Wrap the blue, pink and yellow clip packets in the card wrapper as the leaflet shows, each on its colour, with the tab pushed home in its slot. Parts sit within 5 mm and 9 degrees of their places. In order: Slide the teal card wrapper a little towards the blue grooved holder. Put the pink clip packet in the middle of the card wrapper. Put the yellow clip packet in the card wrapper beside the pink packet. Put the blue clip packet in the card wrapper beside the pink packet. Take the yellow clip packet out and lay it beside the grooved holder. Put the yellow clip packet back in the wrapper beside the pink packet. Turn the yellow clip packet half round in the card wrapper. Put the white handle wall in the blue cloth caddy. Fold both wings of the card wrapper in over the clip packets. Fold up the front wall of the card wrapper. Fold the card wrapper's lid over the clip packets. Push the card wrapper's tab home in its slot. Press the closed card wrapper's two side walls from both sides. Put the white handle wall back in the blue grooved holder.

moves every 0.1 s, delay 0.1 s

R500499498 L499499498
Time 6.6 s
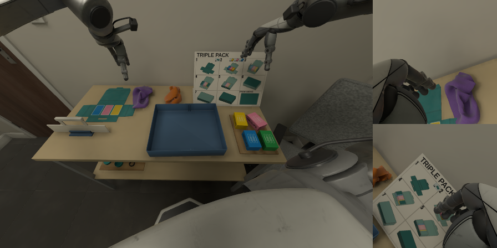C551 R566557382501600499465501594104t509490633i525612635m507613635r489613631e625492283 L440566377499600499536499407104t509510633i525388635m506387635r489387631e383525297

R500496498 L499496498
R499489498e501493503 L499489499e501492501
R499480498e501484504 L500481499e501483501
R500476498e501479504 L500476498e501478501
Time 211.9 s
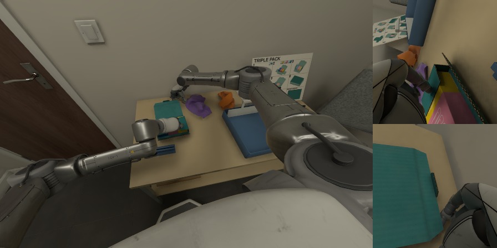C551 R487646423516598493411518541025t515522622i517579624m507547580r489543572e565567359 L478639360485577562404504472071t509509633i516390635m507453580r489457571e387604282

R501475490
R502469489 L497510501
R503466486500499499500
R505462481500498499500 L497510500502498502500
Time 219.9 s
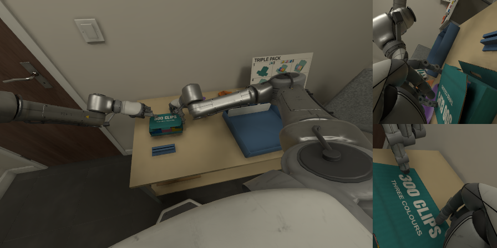C551 R486635376504600495435506576056t510500634i513598635m507547581r489543571e591569352 L448629371539583540408535518050t511494634i516404636m507453580r489456571e379539297

Ri499500500
hold
Ri501492502
Ri502490502 L501498498
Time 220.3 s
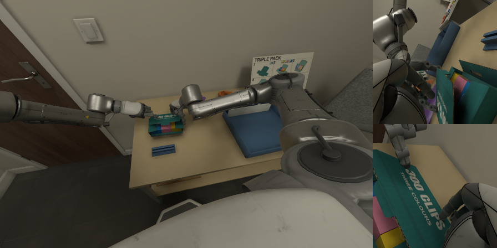C551 R487636376506600494436508577061t510500634i512607634m507547581r489543571e590569351 L448629370539583540408535518050t511494634i516404636m507453580r489456571e379539296

Ri503489502
Ri504488502
Ri504490502
Ri504492502
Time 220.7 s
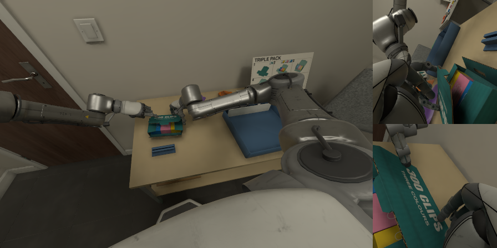C551 R487637376506600493436509577058t510500634i514600635m507547581r489543571e590569351 L448629370539583540408535518050t511494634i516404636m507453580r489456571e379539296

R501502497i503494501
Ri503494501
R501502497499499499500i502497501
hold
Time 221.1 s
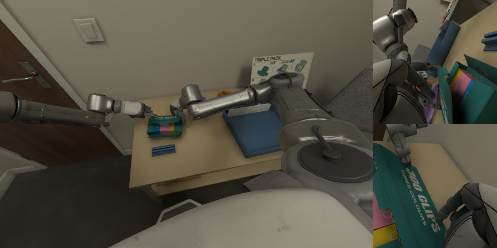C551 R487637376507600493436509577057t510500634i516598636m507547581r489543571e590569351 L448629370539583540408535518050t511494634i516404636m507453580r489456571e379539296

Ri502498500 L499502500
Ri502499500 L498508501
R500499498 L498512502
R500491499i502499500 L499513501
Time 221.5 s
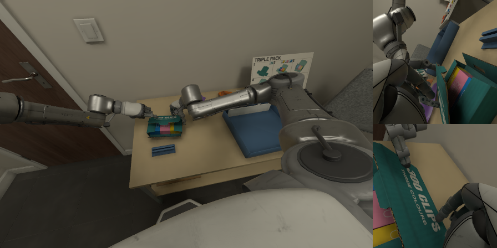C551 R487636376507600493436510577057t510500634i516599636m507547581r489543571e590569351 L447632371539583540408535518050t511494634i516404636m507453580r489456571e380541297

R500484500i502500500 L499510498
R499479501i501501500e498483504 L499506494
R494479501499501499500i499503500 L500503491i500501500
R485483501499504499500 L500503490
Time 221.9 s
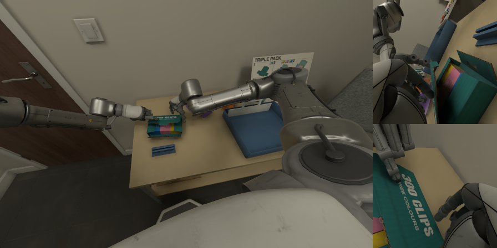C551 R487629376508599492437511577057t510500634i518600636m507547581r489543571e589563353 L447635370539583540408535518051t511495634i516403636m507453580r489456571e379544296

R475488503499507499500i498502499 L500503490
R468491504498508498500 L500503490
R466494504498508498500 L500503490i501502500
R466494503498509498500 L500504491
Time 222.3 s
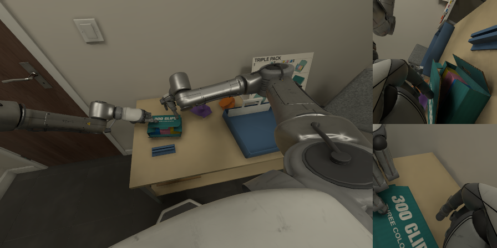C551 R475626378509599488446515583058t510500634i516602635m507547581r489543571e575564357 L447637366539583541408535518051t511495634i515402635m507453580r489456571e377544294

R471498502499508499500 L501503491i502503500
R482507501500505499500 L501502494i503503500
R493512500 Li504504500
R499509500e496504500 Li504505501
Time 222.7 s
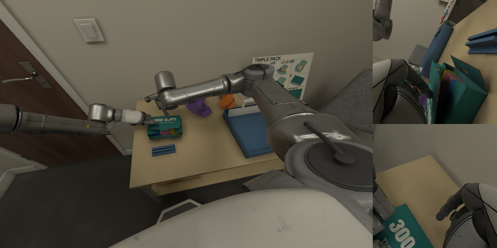C551 R467628379510599486453517587058t510500634i516602635m507547581r489543571e565566359 L447637364540582541408535517051t511495634i514401634m507453580r489456571e376545293

Li504505501
Li504505501
Li504505501
R500499499 Li504506501
Li504506502
R500498499 Li504507502
Li505507501
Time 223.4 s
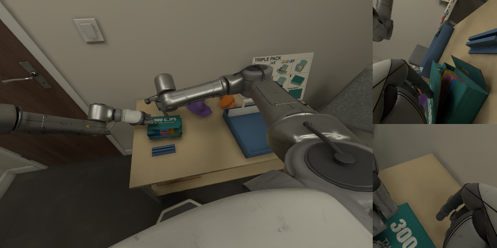C551 R466629379509599486453516587058t510500634i516602635m507547581r489543571e565566359 L447637364540582541408536517051t511495634i515402635m507453580r489456571e375545293

hold
R501499499
L500503498i504507501
R500500499
R499505499497498498500 Li504508501
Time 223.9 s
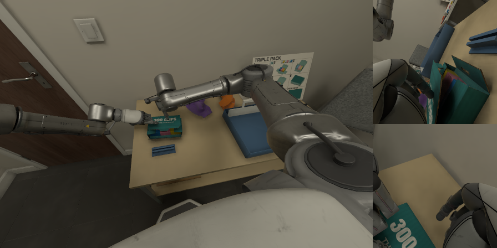C551 R466628379509599487453516587058t510500634i516602635m507547581r489543571e565566359 L447637365540582541408536517051t511495634i516402635m507453580r489456571e375545293

R497511499493496496500
R497513500492497495500
R498513500493499496500
R499510499495500497500 Li504509501
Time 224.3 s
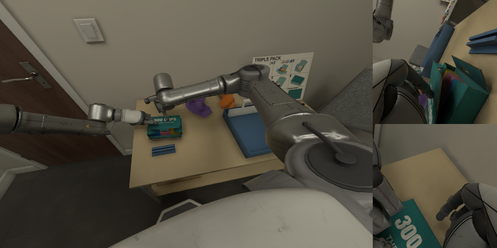C551 R466634379516596477451528582058t510500634i516602635m507547581r489543571e561566360 L447637364540582541408536517051t511495634i516402635m507453580r489456571e375545293

R500506498497500498500 L501502498
R500503499 L500494495
L499484491i504509501
L500480482
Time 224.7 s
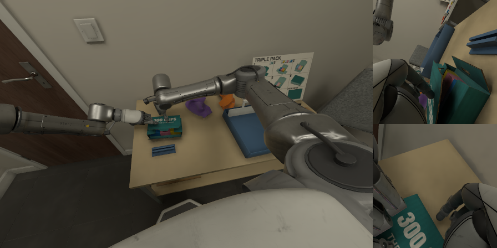C551 R466636378518595474451531582059t510500634i516602635m507547581r489543571e559567359 L447635363540582540408536517048t511495634i519408636m507453580r489456571e374542291

L502482470500500501500i499498500e487484485
L504490459i497494499e482489478
L505496452499499500500i497493499
L510505452499497500500
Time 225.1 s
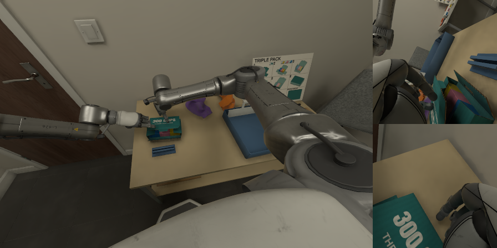C551 R466636378518595474451531582058t510500634i516602635m507547581r489543571e559567360 L448630350538583541408534517049t511495634i518407636m507453580r489456571e366538281

L515510459499496500500i499498500
L519517470499496500500
L521520483499497500500
L518518497
